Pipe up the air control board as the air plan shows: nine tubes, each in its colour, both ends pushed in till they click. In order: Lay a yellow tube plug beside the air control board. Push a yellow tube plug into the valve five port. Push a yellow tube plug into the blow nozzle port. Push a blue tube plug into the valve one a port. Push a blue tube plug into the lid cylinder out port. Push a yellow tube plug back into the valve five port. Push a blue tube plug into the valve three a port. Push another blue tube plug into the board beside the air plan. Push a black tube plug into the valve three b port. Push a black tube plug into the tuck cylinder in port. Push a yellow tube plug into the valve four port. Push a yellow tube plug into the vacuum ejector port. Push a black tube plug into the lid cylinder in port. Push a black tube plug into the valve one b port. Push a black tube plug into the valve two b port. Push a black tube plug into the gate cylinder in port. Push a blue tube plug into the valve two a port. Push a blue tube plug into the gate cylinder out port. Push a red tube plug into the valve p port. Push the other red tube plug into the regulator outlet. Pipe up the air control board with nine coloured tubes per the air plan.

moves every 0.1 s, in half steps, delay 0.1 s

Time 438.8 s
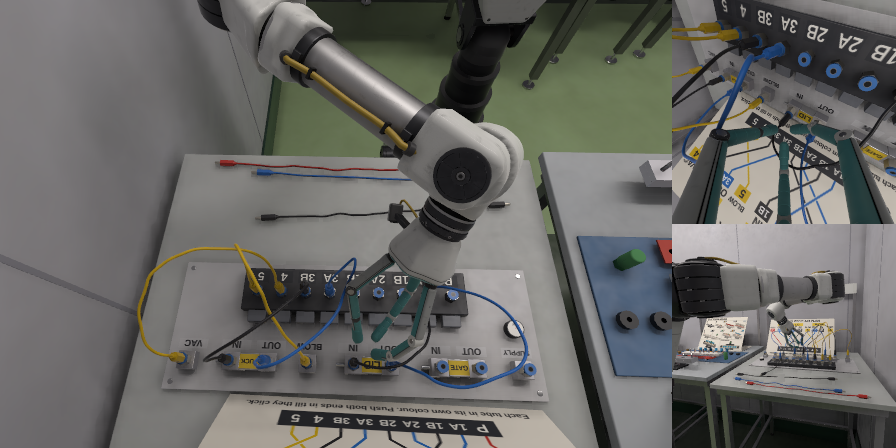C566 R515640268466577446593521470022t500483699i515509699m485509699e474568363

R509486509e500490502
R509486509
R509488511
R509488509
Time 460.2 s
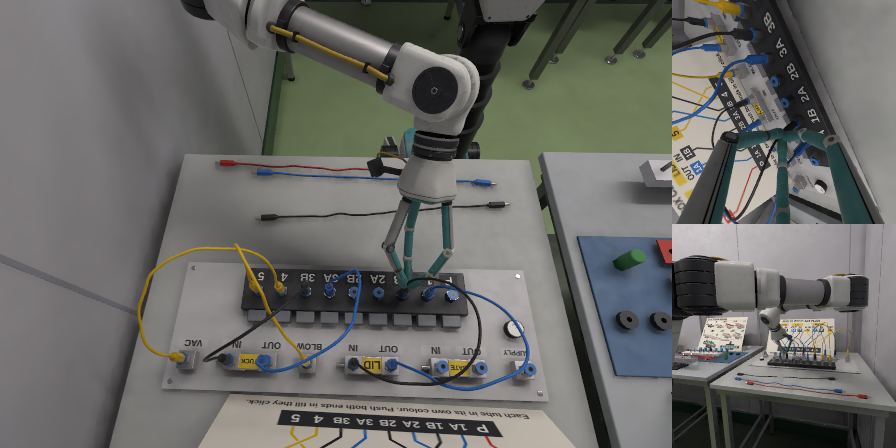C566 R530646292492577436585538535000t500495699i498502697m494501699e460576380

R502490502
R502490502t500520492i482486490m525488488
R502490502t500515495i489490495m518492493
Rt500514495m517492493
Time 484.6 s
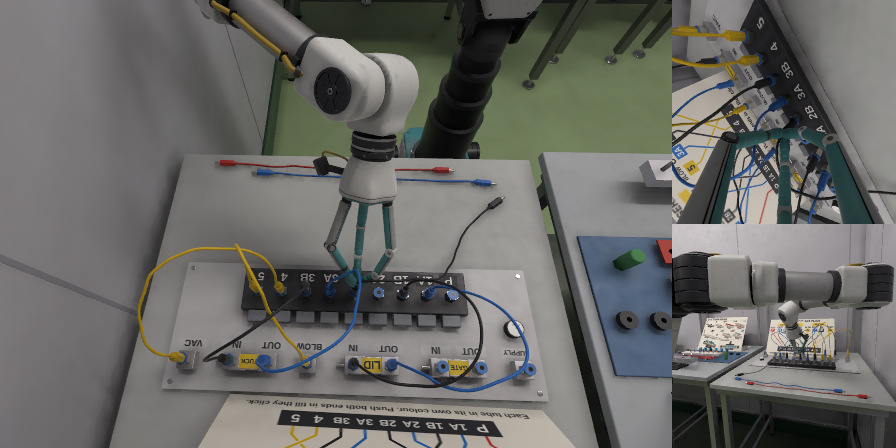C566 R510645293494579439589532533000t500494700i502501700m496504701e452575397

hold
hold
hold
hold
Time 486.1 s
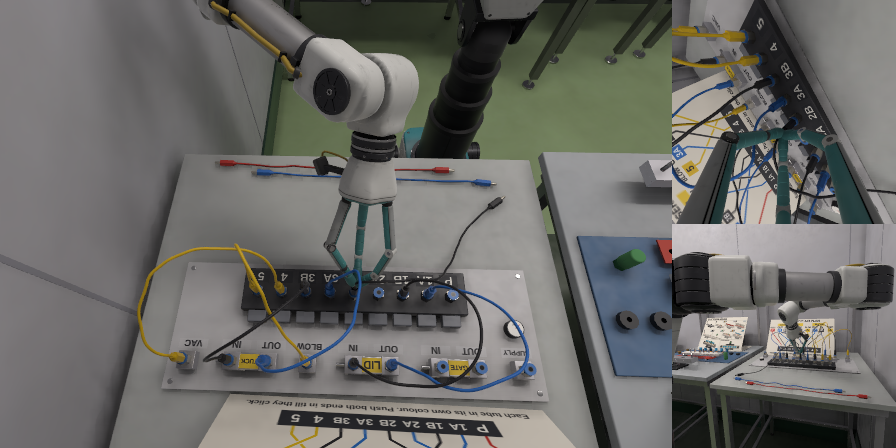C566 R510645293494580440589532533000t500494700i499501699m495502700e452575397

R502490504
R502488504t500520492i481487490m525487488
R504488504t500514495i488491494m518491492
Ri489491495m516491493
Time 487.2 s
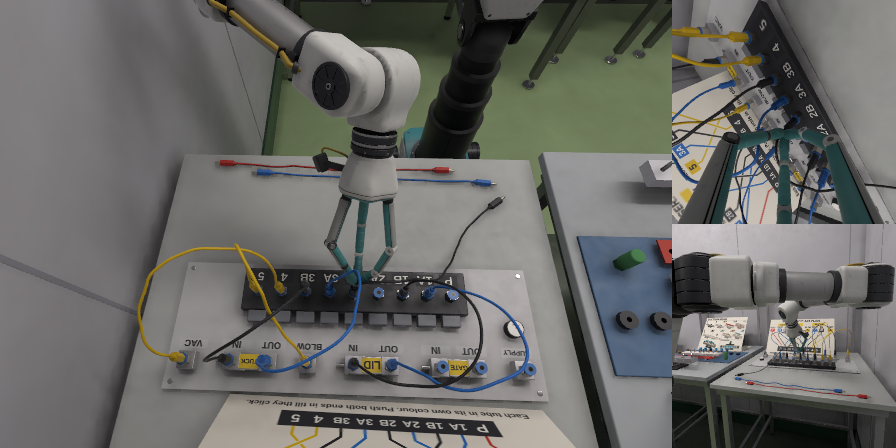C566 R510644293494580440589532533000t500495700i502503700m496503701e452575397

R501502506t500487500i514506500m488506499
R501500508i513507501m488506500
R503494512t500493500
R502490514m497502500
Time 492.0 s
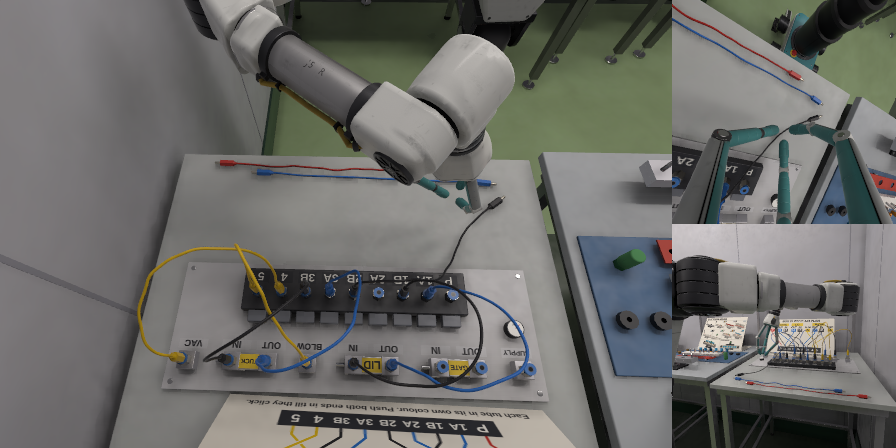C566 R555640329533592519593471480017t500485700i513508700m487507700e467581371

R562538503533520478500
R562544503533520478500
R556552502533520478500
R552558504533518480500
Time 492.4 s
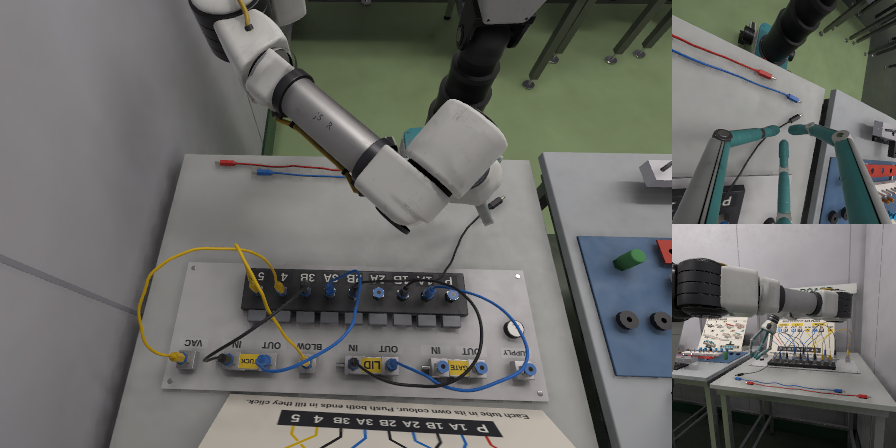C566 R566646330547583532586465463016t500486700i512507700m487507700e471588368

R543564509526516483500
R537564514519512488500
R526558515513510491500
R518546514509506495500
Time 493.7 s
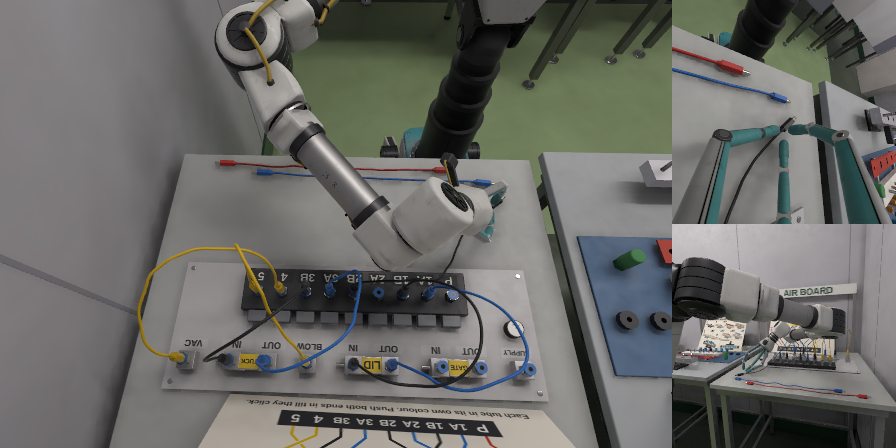C566 R575661333559570540577464448016t500486700i512507700m487507700e473599368

R503512506
R503512506
R504508504
R502506504
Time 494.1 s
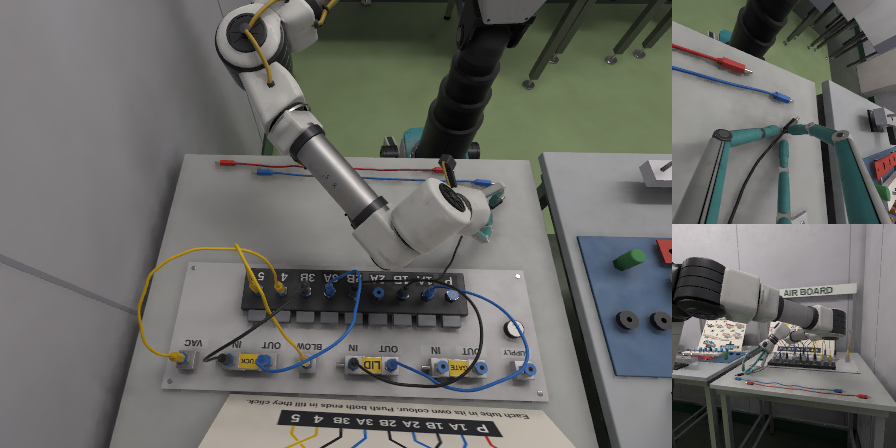C566 R575664334559570539577464448016t500486700i512507700m487507700e473600368

hold
R502502504
R502502502
R502504502
R502498502
Rm500499500
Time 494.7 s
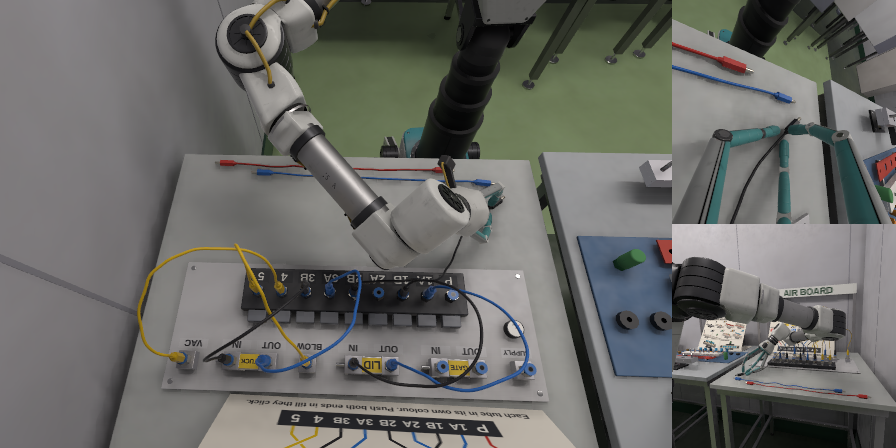C566 R575664334559570539577464448015t500487699i512507700m488508700e473600368

hold
Rt500498501
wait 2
R502502502t500502500i498499500m502499500
R502504502t500505500i495497500m505498500
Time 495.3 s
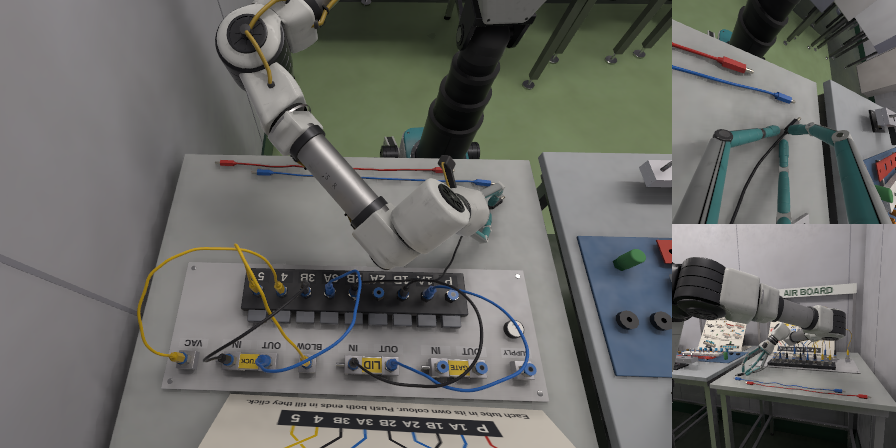C566 R575664334559570539577464448015t500486700i512507700m488507700e473600368

R502506502t500505500m505498500
R504506500t500505500i495497500m504497500
Rt500504500i495497500m504497500
R504504502t500504500i495497500m504497500
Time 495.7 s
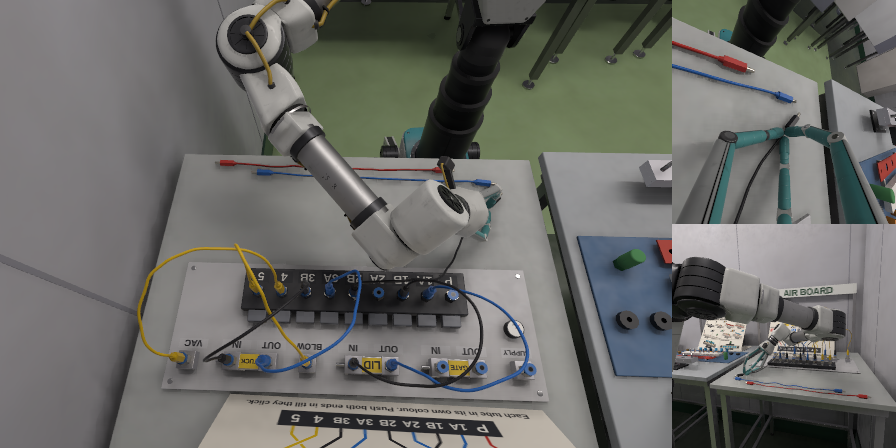C566 R575665334559570539577464448002t500493699i506504700m493505700e473600368

R502504502t500505500i495497500m505496500
Rt500505500i494496499m501498499
Rt500506500i493496499
Rt500506498i491494496m508494497
Rt500513494i482488491m518487492
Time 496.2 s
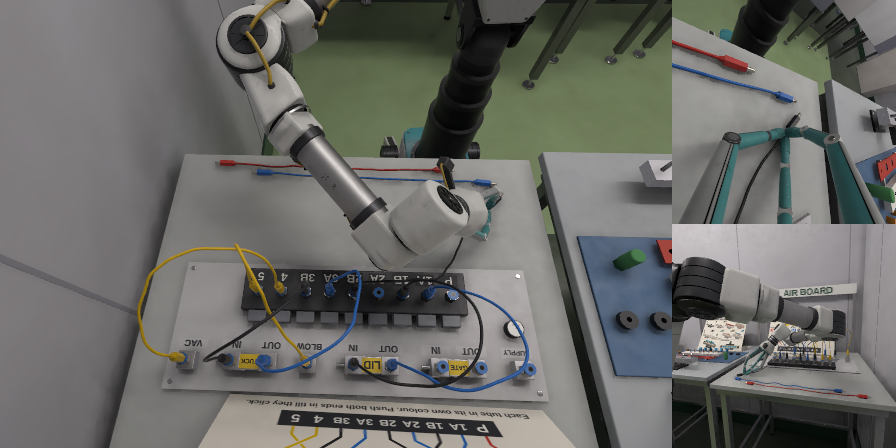C566 R575665334559570540577464448000t500496701i505504702m493507701e473600368

Rt500520491i473483485m526482487
Rt500521490i472482484m527482486
hold
R504502502
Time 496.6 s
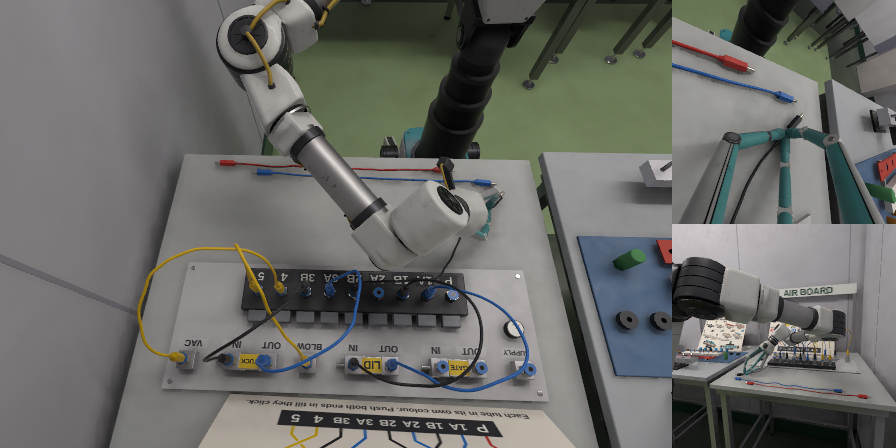C566 R575665334559570540577464448000t500496700i503504701m495505700e473600368

R504492502
R502484504
R502474502
R500468500t500515495i480487490m519487491
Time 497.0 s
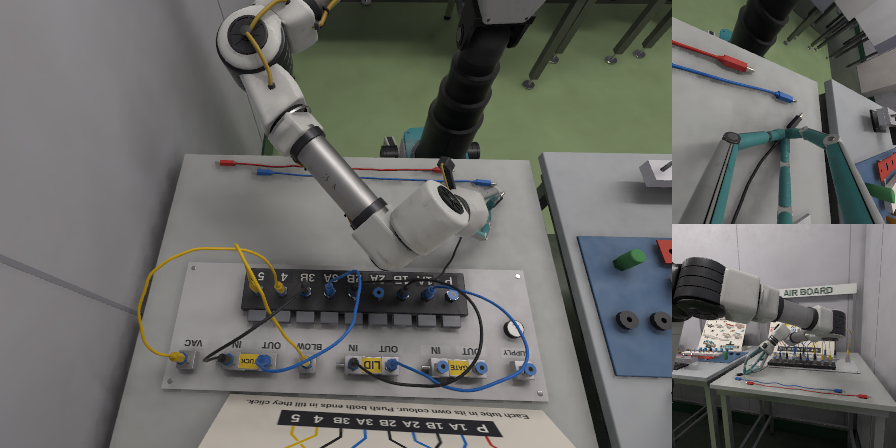C566 R575664334559570540577464448000t500497699i503504701m495504700e473600368

R498466498t500510497i486490493m513491494
R498466500
R500466500
R500468502
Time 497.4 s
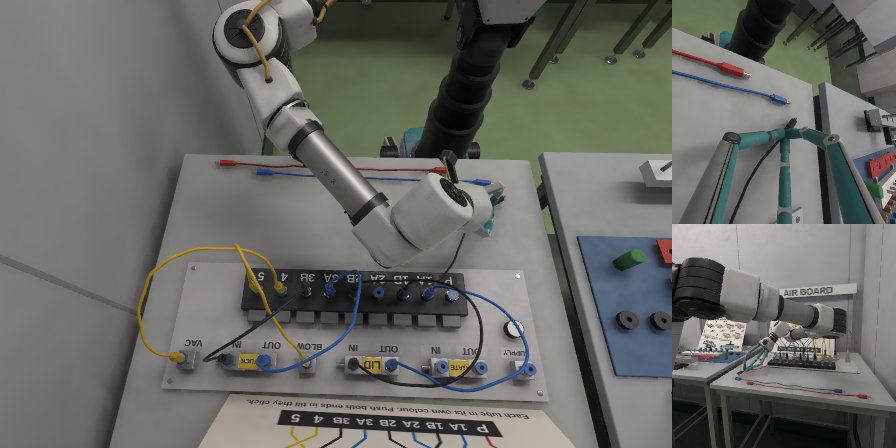C566 R575659334559570539577464448000t500496700i503504701m495505700e472598368

R502476502
hold
hold
hold
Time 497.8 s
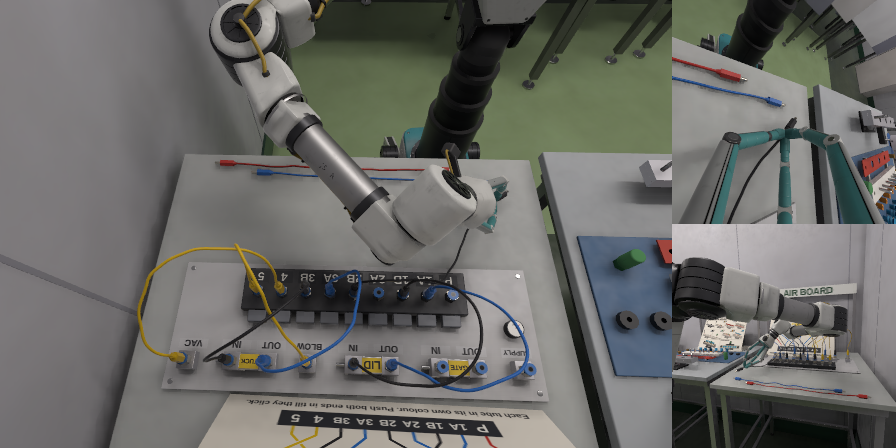C566 R575656334559570539577464448000t500496700i503504701m495505700e472597368

hold
R502484498496498504500
R501468494491496509500
R499442490482494516500
R498426486478494520500
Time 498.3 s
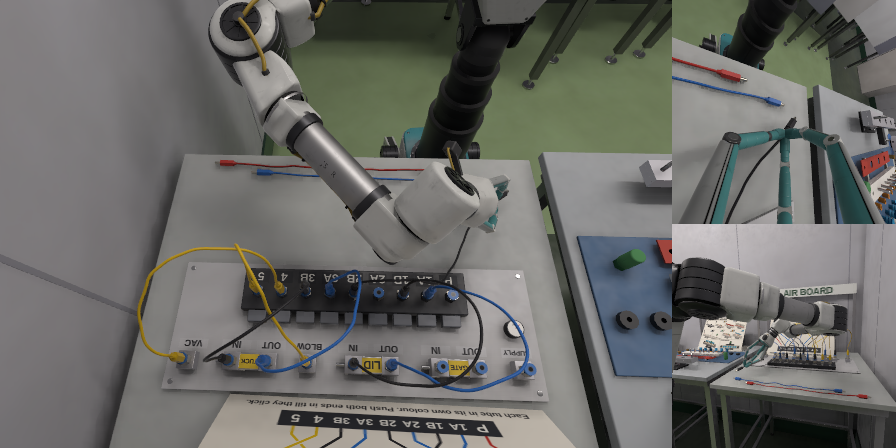C566 R574653333557573538579464450000t500496700i503504701m495505700e472594367

R498412484473492525500
R496408479471490527500
R497406475469490529500
R495408475469490529500t500511496i485489493m515490493
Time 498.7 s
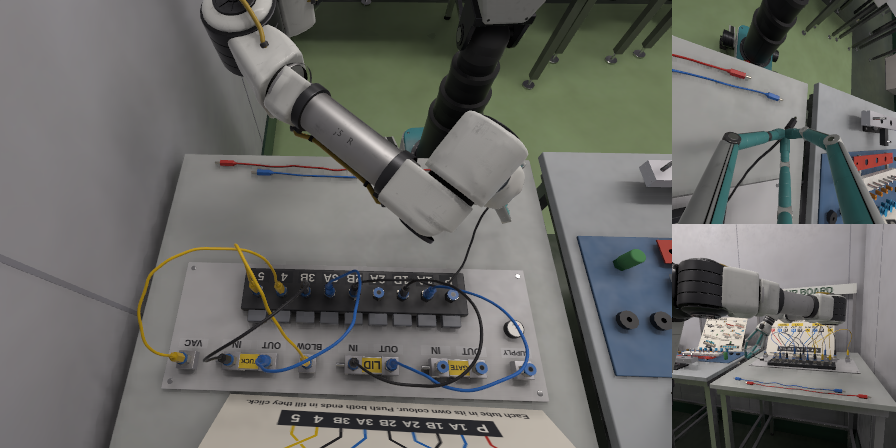C566 R573642330547583530585468458000t500496700i503504701m495505700e473586364

R493408473469490529500t500510496i486490493m514490494
R489410471469490529500
R488412468469490529500
R486414464469490529500
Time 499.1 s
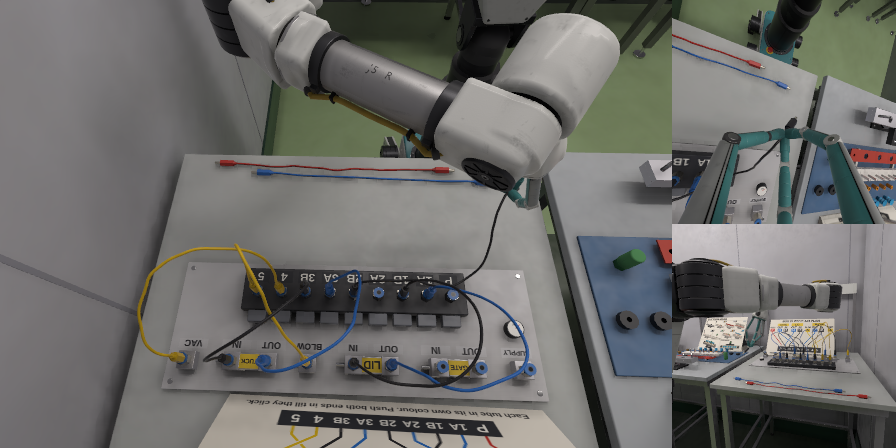C566 R570626323529595514592476470000t500496700i503504701m495504701e478571359

R484416462469490529500
R483420460469490529500e523430491
R479426457469490529500
R475434457469490529500
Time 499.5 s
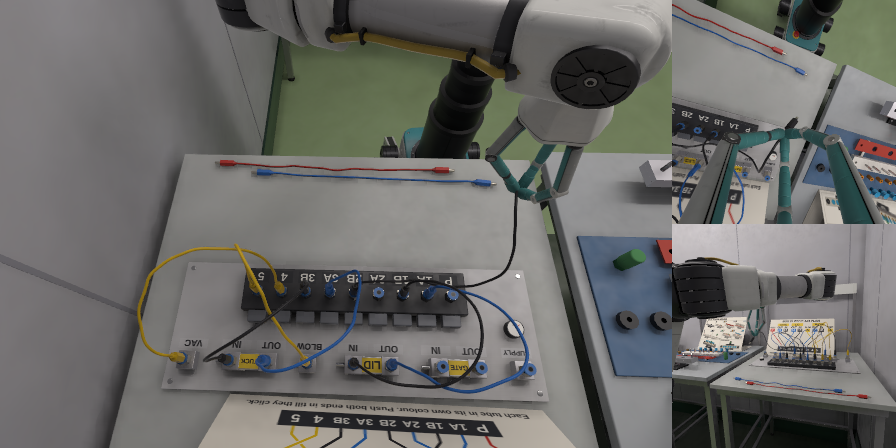C566 R566613315513599497597486479000t500496700i503504701m495504701e483560357

R471442454469490529500
R469450452469490529500
R466460450471492527500
R462468447471492525500
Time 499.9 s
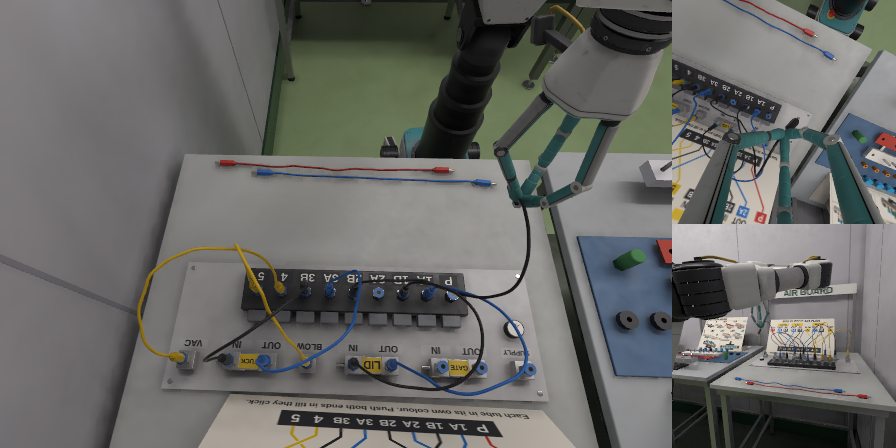C566 R560603306498598480599499486000t500496700i503504701m495504701e485552356

R455474440473492523500
R449478436475492521500
R444480429477494522500
R442484427477494522500
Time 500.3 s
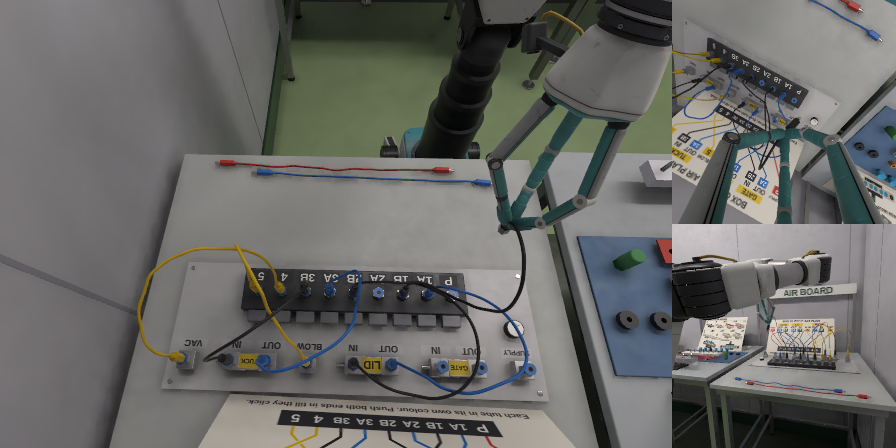C566 R551599294487593465599510490000t500496700i503504701m495504701e485549358

R444488427475494521500
R450490430478492520500
R457500433480494516500
R463514435486496513500e494510501
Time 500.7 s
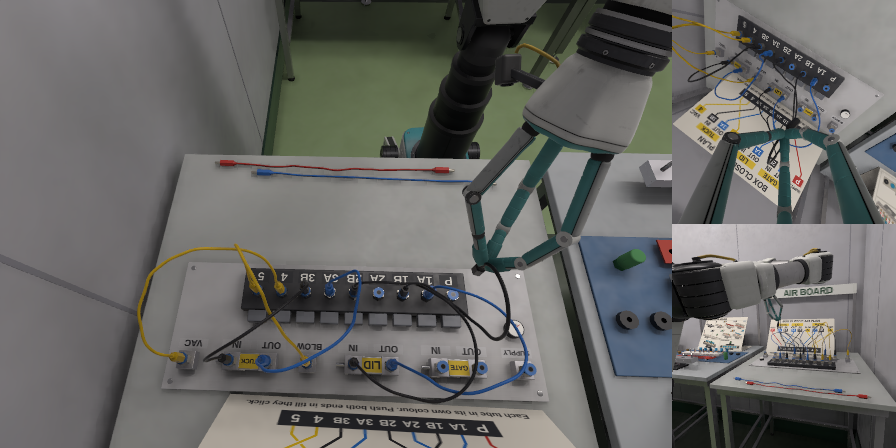C566 R541597281478586453598520492000t500496700i503504701m495504701e484549359

R473542440e496522496
R480564445e499528492
R489582456
R498586468
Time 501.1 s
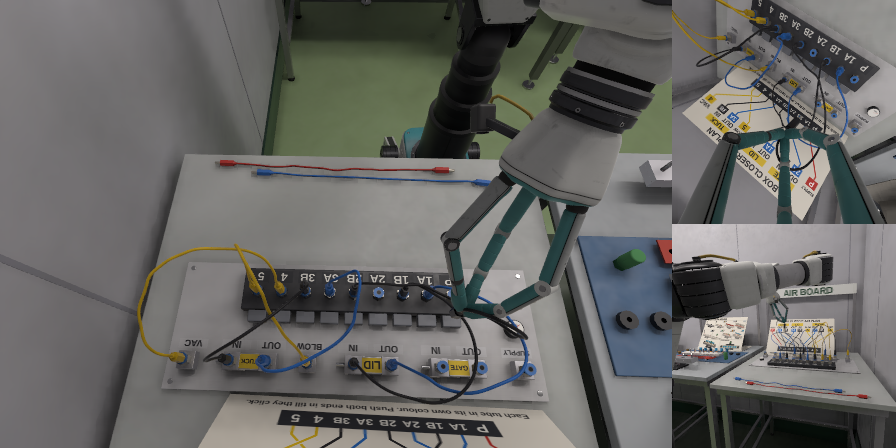C566 R537603271476583450597523492000t500496700i503504701m495504701e484552358

R502590482
R505592491
R509590491
R515586490
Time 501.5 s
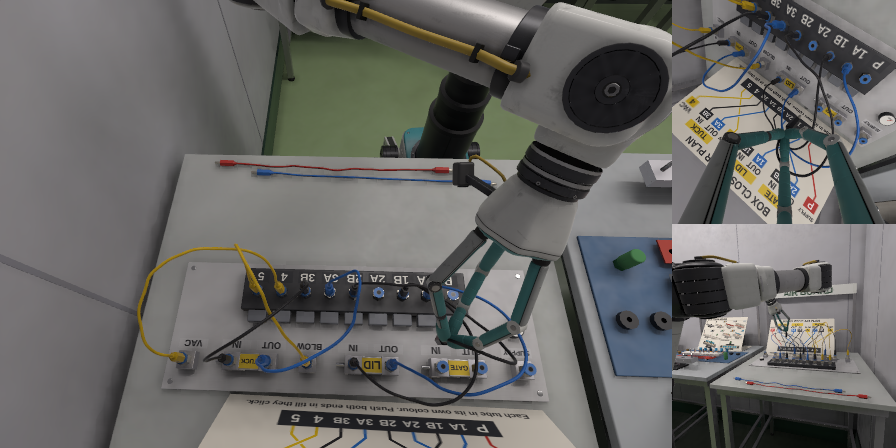C566 R536620266475583449597524491000t500496700i503504701m495504701e484560355

R526576485e518532480
R532562482e527526477
R535546480e529518477
R528530483
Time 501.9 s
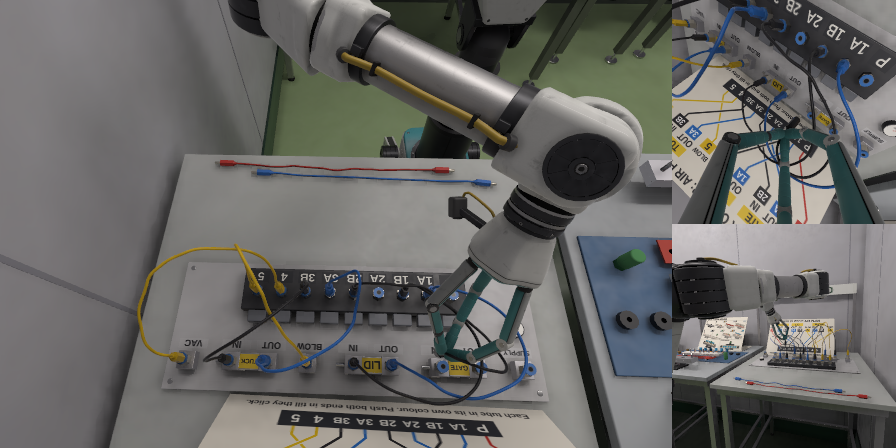C566 R540633263475583449597524492000t500496700i503504701m495504701e489564351

R519518492
hold
hold
hold
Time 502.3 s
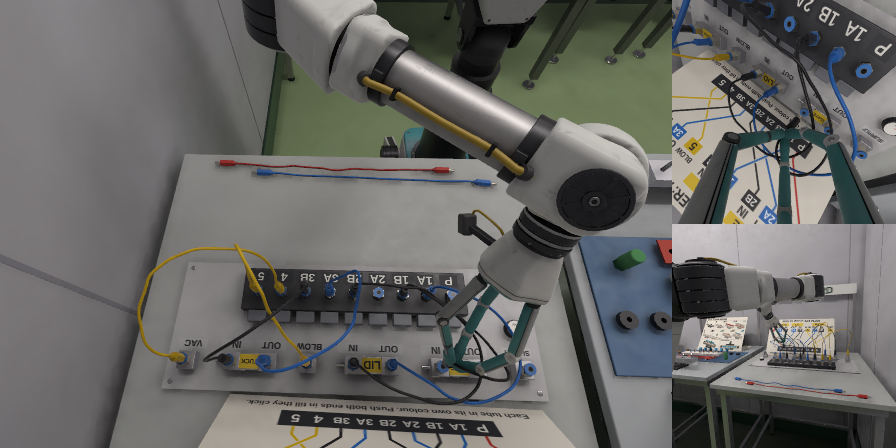C566 R543636261475583449597524491000t500496700i503504701m495504701e491565350

hold
hold
R504500502498500500500
R506504503494498501500
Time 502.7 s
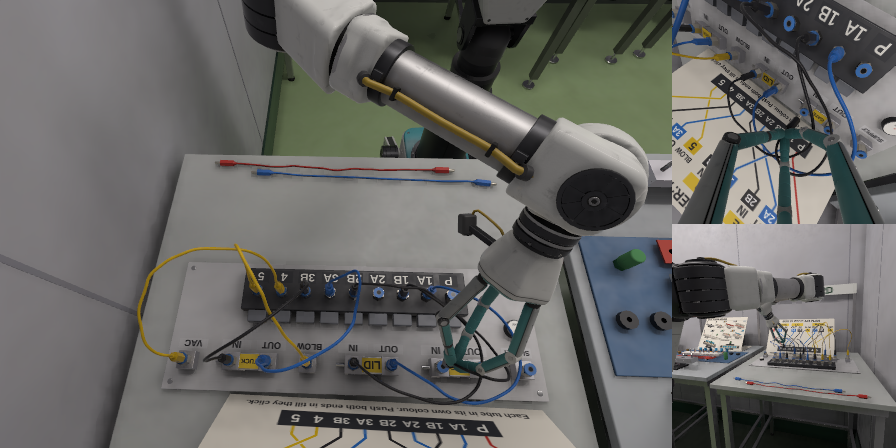C566 R543636261476582449597523492000t500496700i503504701m495504701e491565350

R507510505489496505500
R507512507487494507500
R509514507487494507500
R509514507489494505500
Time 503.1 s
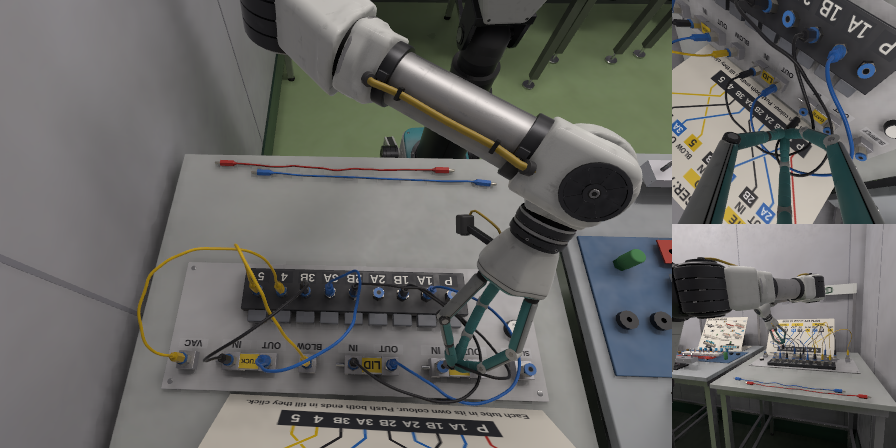C566 R543638262475578443596526493000t500496700i503504701m495504701e490566350

R509514507489494505500
R507510507491496505500
hold
hold
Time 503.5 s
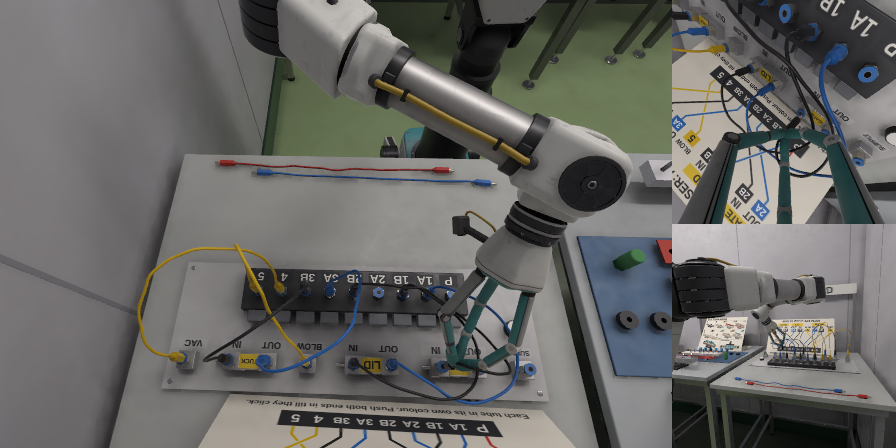C566 R544640262475575439596527494000t500496700i503504701m495504701e490567350

hold
hold
hold
R500498502
R498498500
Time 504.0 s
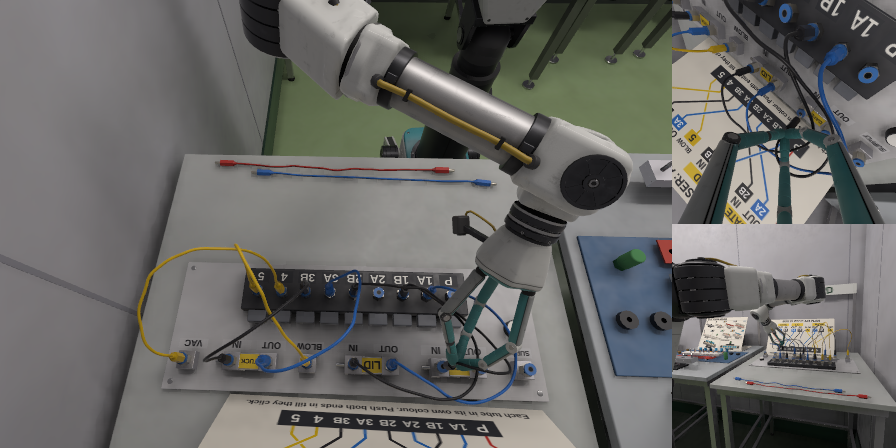C566 R544640262474575439596528494000t500496700i503504701m495504701e490567350

hold
hold
R502498502
hold
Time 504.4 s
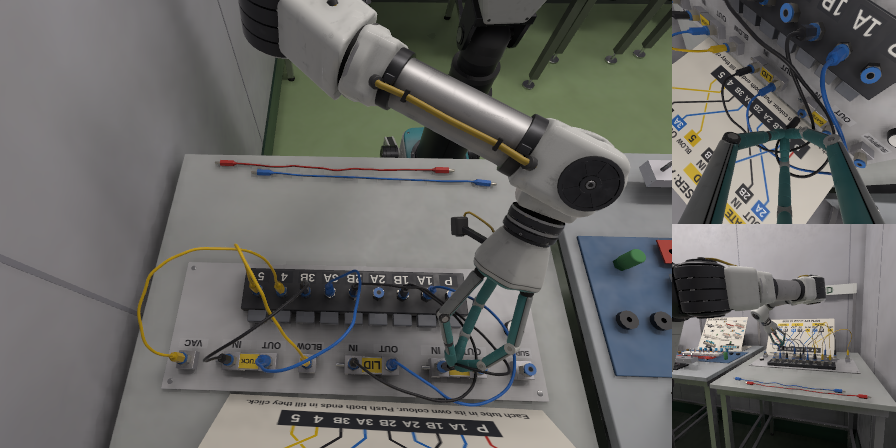C566 R544640262474575439596528494000t500496700i503504701m495504701e490568350

hold
hold
R502498502
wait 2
R502498502
R502500502
R502502502
R502502502
R502502502
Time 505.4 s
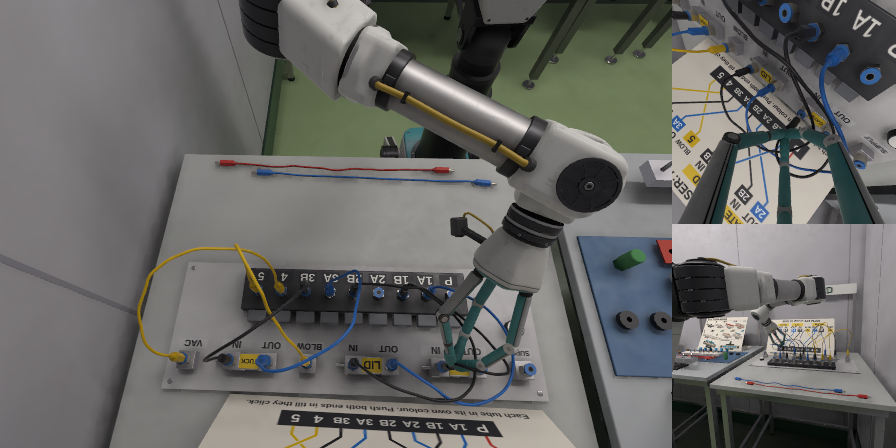C566 R544641262474575439596528494000t500496700i503504701m495504701e490568350

R502502502
R502504502
R502504502
R502504502
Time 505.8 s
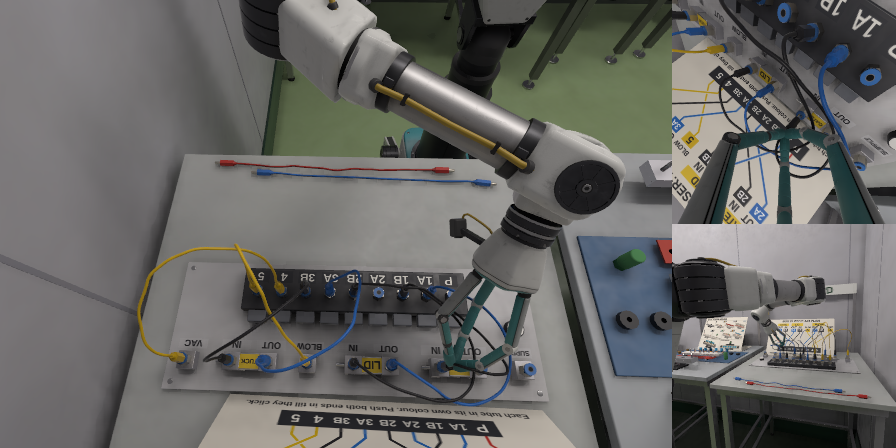C566 R544642262474575439596528494000t500496700i503504701m495504701e490568350

R502504502
R502506502
R502506502t500513495i484489492m516490492
R502506502t500515494i482487491m519488491
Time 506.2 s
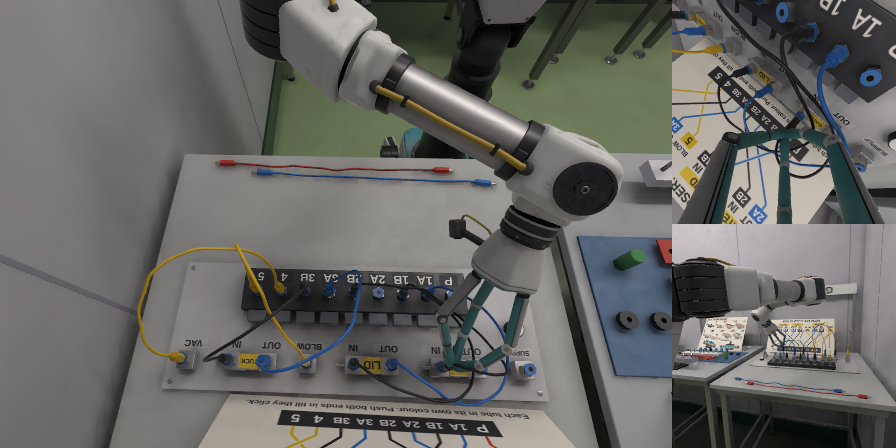C566 R544643262474574438596528494000t500496700i502504700m495504701e490569350

R502508502t500517493i480486489m521487489
R502496502t500519492i476484487m524485487
R502496502
hold
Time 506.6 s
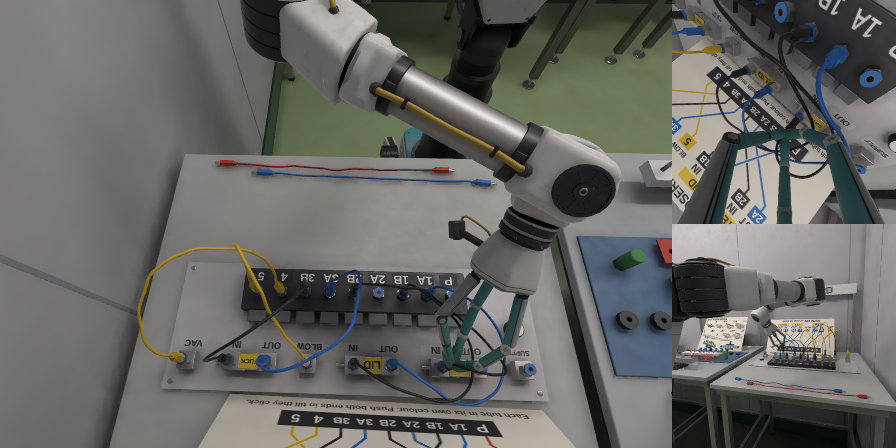C566 R544643262474575438596528494000t500496699i502504700m495504700e490569350

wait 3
Rt500514495i483488492m518489492
R504498504t500510497i487490494m513491494
R504500504
Rt500511496
R502502502
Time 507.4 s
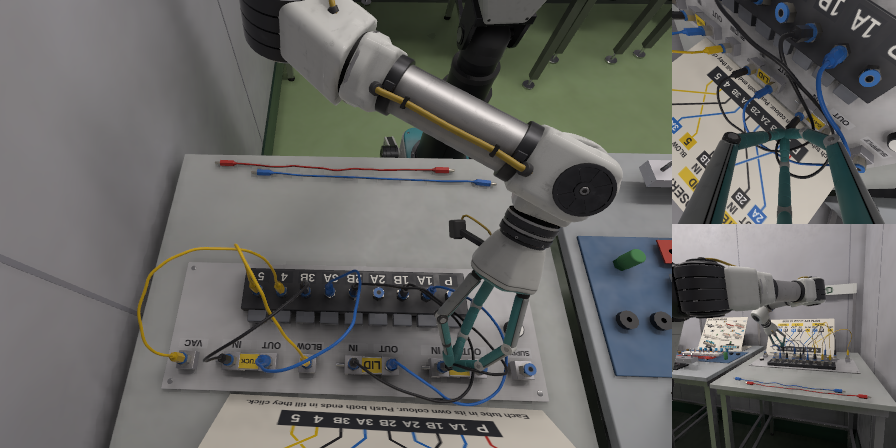C566 R544643262474575439596528494000t500496700i503504701m495504701e490569350

R502504502
R502506504
R502506504t500512496i485489493m516490493
R502508504t500514494i483488491m518489491
